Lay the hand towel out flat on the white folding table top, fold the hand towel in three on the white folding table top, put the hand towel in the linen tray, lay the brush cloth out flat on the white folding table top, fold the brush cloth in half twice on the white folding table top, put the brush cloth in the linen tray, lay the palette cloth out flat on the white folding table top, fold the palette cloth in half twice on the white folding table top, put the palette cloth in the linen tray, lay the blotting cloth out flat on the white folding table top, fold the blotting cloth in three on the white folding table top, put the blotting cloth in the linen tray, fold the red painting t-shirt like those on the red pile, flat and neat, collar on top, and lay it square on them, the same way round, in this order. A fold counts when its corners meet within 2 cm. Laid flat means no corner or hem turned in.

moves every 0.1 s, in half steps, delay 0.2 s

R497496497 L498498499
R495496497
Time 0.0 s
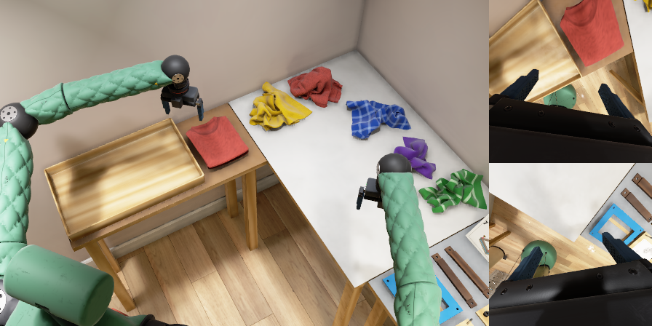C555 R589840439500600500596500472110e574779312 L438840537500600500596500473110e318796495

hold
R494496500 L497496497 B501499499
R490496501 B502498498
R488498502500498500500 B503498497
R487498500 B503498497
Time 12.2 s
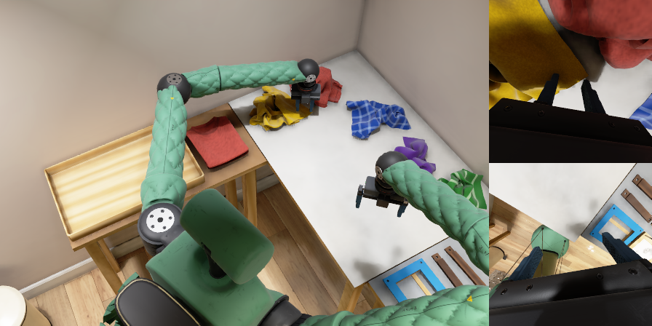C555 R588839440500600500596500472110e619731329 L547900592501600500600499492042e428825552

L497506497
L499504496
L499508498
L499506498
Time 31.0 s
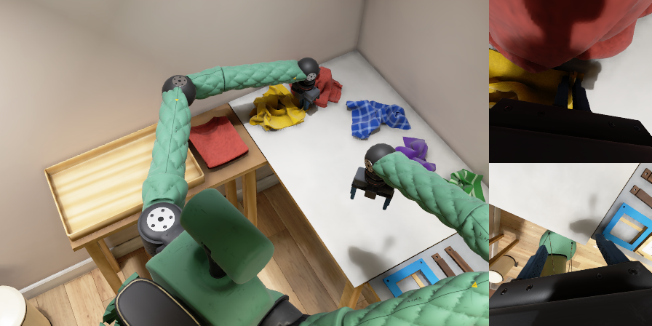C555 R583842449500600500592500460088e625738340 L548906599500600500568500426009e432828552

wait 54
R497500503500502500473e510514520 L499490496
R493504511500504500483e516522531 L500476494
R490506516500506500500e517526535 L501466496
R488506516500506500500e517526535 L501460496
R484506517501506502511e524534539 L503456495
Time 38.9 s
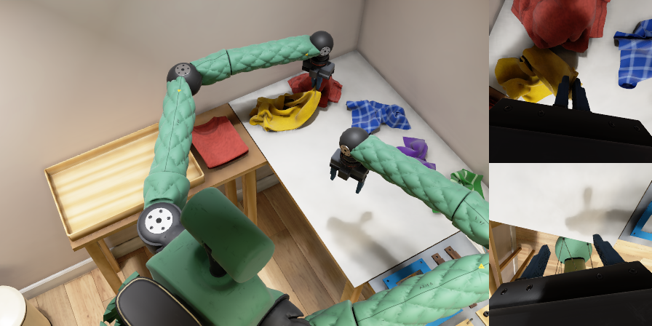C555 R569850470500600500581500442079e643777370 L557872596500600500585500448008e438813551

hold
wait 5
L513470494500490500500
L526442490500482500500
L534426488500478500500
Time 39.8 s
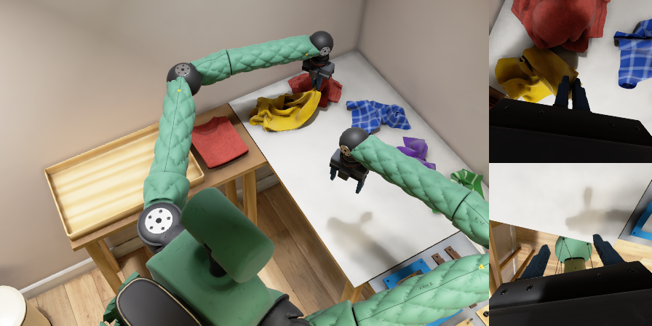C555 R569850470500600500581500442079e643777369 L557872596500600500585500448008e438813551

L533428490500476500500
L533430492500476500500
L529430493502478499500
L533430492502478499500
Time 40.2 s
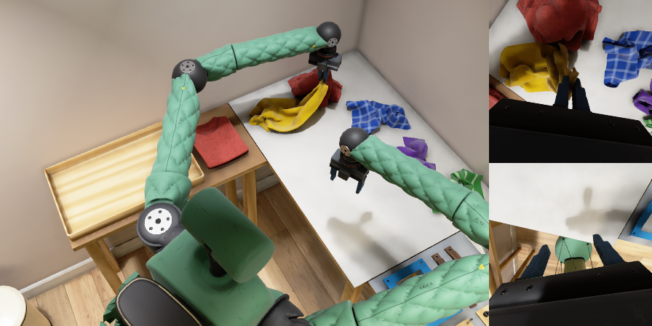C555 R569850469500600500581500442079e643777369 L564859594501600500592499461008e444808550

L533430492500478500500
L534430490500478500500e564470485
L531436491500478500500
L519458494
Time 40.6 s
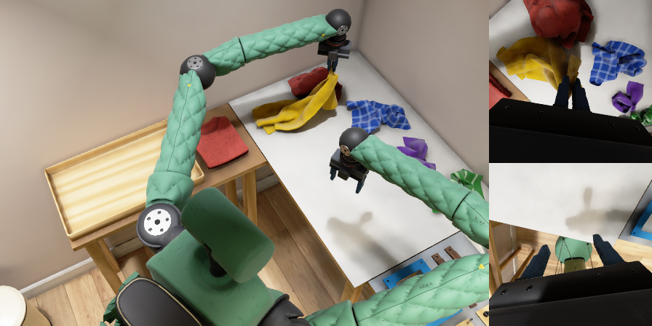C555 R569850470500600500581500442079e643777370 L570845594501600500597499477008e451802548

R499496496 L506482498500494500500
hold
hold
hold
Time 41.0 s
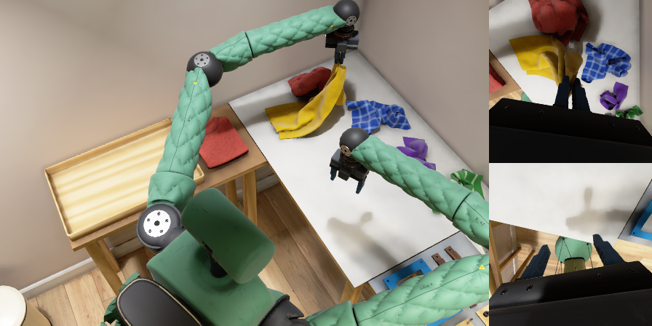C555 R569850469500600500581500442079e643777370 L575837593501600500599499487008e456797547

hold
hold
hold
hold
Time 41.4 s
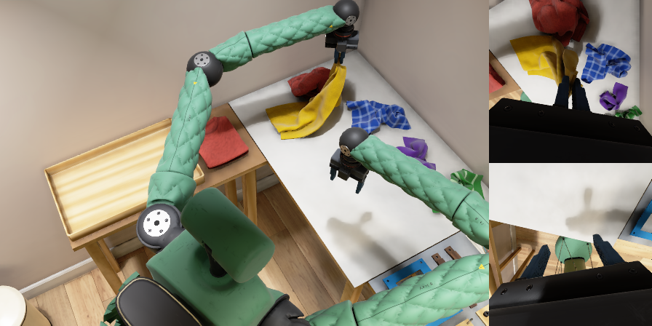C555 R569850469500600500581500442079e643777369 L575837593501600500599499488008e456797547

hold
hold
hold
hold
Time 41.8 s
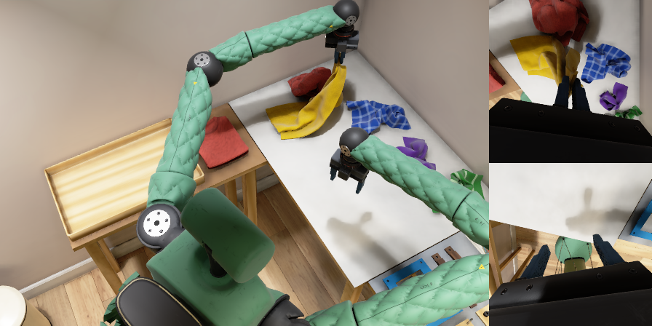C555 R569850469500600500581500442079e643777369 L575837593501600500599499487008e456797547

hold
hold
hold
hold
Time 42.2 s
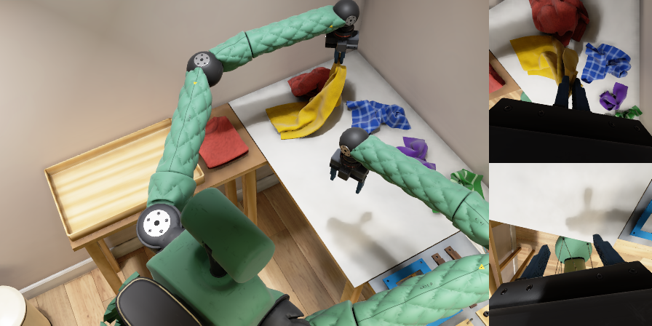C555 R569850469500600500581500442079e643777369 L575837593501600500599499487008e456797547

hold
hold
hold
hold
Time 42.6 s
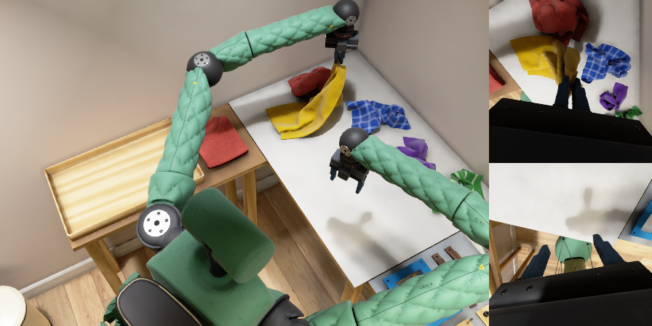C555 R569850469500600500581500442079e643777369 L575837593501600500599499487008e456797547

hold
hold
hold
hold
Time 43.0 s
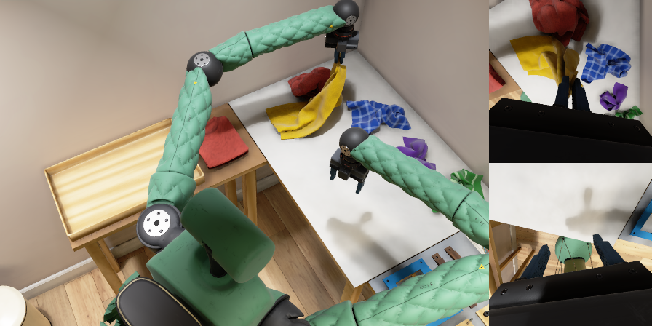C555 R569850469500600500581500442079e643777369 L575837593501600500599499487008e456797547

hold
hold
hold
hold
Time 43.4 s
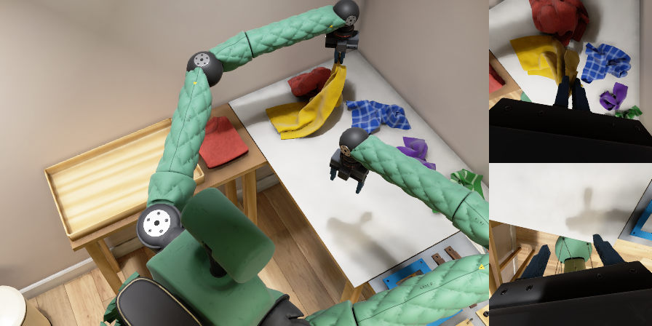C555 R569850469500600500581500442079e643777369 L575837593501600500599499487008e456797547

hold
hold
hold
hold
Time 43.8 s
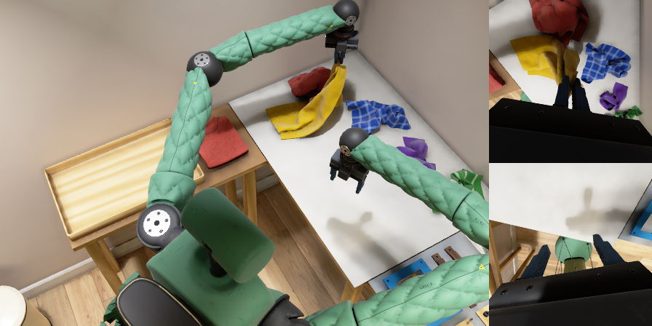C555 R569850469500600500581500442079e643777369 L575837593501600500599499487008e456797547

hold
hold
hold
hold
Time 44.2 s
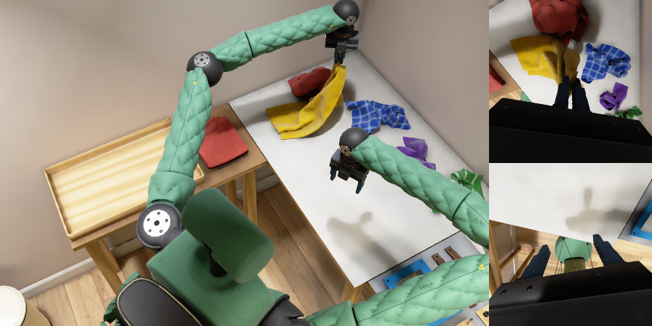C555 R569850469500600500581500442079e643777369 L575837593501600500599499487008e456797547

hold
hold
hold
hold
hold
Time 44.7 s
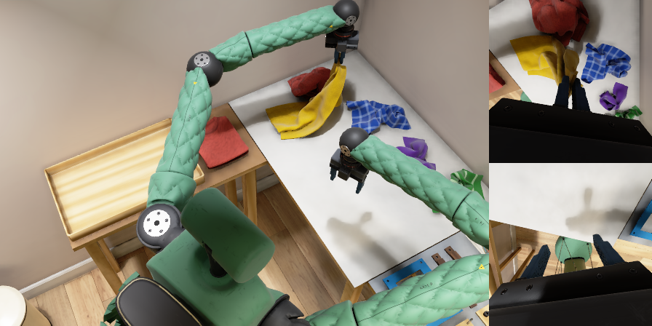C555 R569850469500600500581500442079e643777369 L575837593501600500599499487008e456797547

hold
hold
hold
R501498498
R503498495
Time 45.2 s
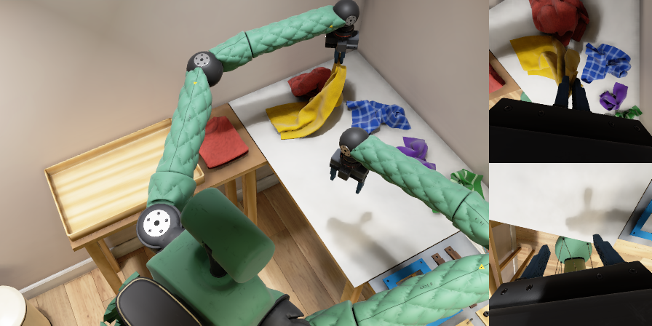C555 R569850469500600500581500442079e643777369 L575837593501600500599499487008e456797547

R505496494
R507496494
R508496493500502500500
R510496491e502498493
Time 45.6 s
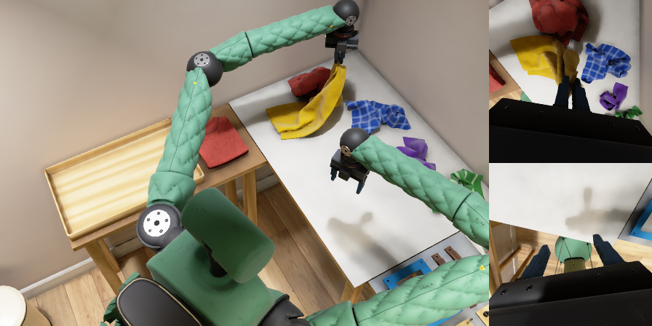C555 R569850469500600500581500442079e643777369 L575837593501600500599499487008e456797547

R512496490502504499500
R513496488e501496489
R515496487502502499500
R515494487502504499500e500492487
